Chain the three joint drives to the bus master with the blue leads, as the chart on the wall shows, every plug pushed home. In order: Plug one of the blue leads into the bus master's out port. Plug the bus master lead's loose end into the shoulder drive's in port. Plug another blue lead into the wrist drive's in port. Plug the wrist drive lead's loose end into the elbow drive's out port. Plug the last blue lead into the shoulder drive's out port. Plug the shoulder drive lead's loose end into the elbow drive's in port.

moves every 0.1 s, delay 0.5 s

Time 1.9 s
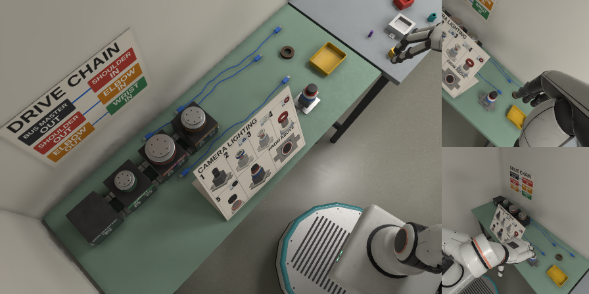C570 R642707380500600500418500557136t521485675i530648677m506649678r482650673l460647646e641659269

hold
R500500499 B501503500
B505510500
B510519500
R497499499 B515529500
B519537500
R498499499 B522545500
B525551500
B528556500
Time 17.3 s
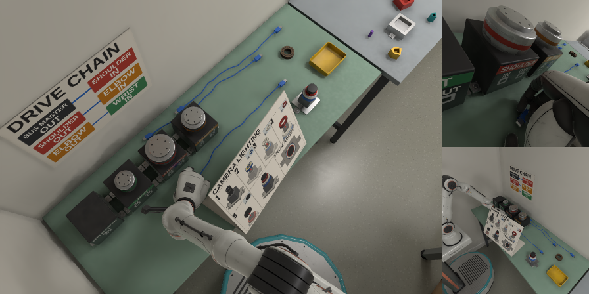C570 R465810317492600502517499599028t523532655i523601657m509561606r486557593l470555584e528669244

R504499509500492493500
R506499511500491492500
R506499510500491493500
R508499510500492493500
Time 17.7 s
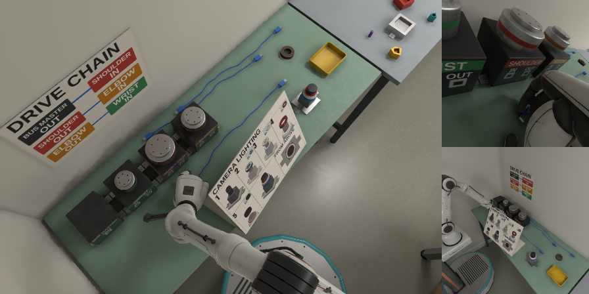C570 R465810315494600501511500599028t523532655i523601657m509561606r486557593l470555584e529668244

R509498509500493494500
R509499508501493496500
R509500507501494497500
R506500504500496498500
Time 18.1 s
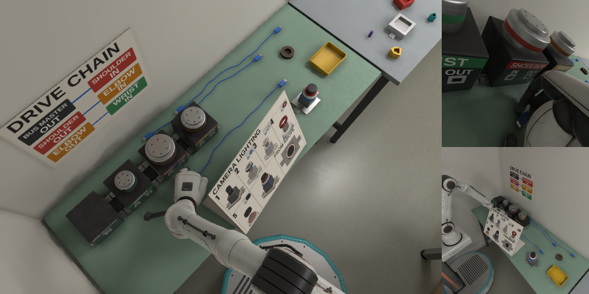C570 R468810318503600500500500600027t523533655i523600657m509561606r486557593l470555584e528669246

hold
Ri500501500
Rt501505500i500498500
Rt501507500i500495500
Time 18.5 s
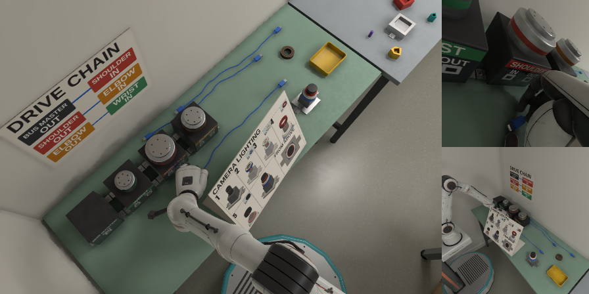C570 R472810322511599501489500599027t523533655i523600656m509561606r486557593l470555584e529669248

hold
Ri501495501
Ri500495501
Rt500501500i500495500
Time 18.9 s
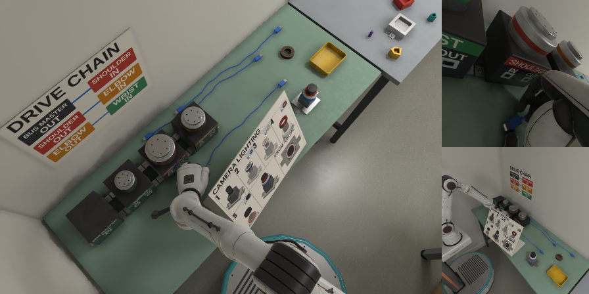C570 R473810323512599501487500599026t523534655i523600656m509561606r486557593l470555584e530669248

Rt501502500i501494500
Rt501503500i501494500
Rt500499499i500499499
Rt500501498i500498498m500500498r500501499l500500499
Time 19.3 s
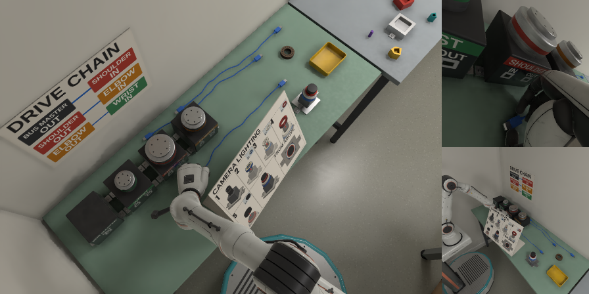C570 R472810323512599501487500599016t524540655i524593657m509561606r486557593l470555584e530669248

Rt500505498i501495498m500500495r500500496l501500496
Rt500507498i501494498r500500496l501501496
Rm500500495r500500496l501501496
Rt500504499i500496499m500500495r500500496l501501496
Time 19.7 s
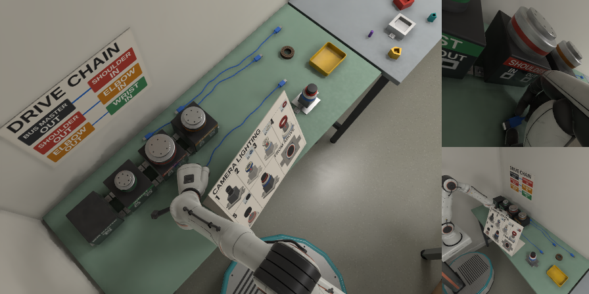C570 R473810323512599501487500599013t525541655i525589657m509561606r486557593l470555584e530669248

Rr500501496
Ri501496499m500500496r500501496l500501497
Rt501503500i501496499m500500496r500501496l500501497
R500499498t501504500i501495499m500500496r500501496l500501497
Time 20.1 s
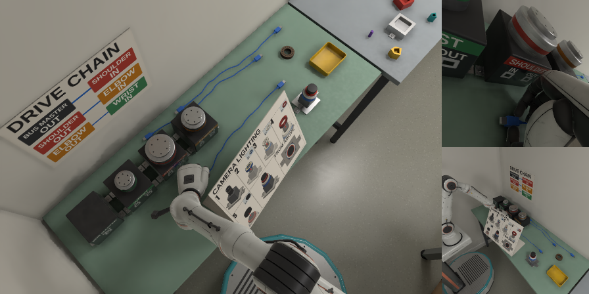C570 R473810323512599501487500599006t524546653i526584655m509561600r486557589l470556580e530669248

R498499493t500505499m500501496r499501497l500501497
R495499486t500506498i501494498m500501497r499501497
R493499479m500502498r499502498l500501498
R492498473m500502498
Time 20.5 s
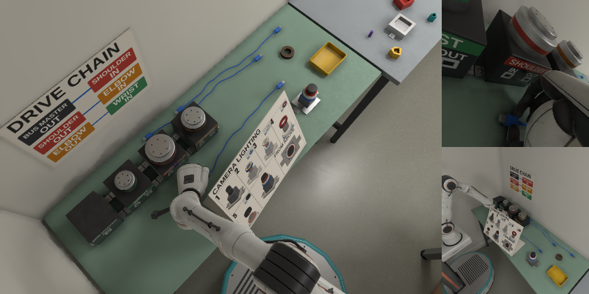C570 R472810323512599501487500599004t525547653i526583655m509562594r486558584l470558576e530669248

R490498466r500502499
R487498461r500502499
R486499459500498500500
R486500459500494500500
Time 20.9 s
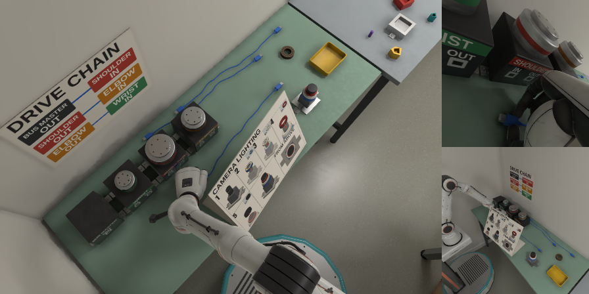C570 R470810318512599501487500599004t525548653i526583656m509563590r486559580l469559573e529668245

R486500460499492500500
R486500460498491500500
R486500460498490500500
R487500460499489500500
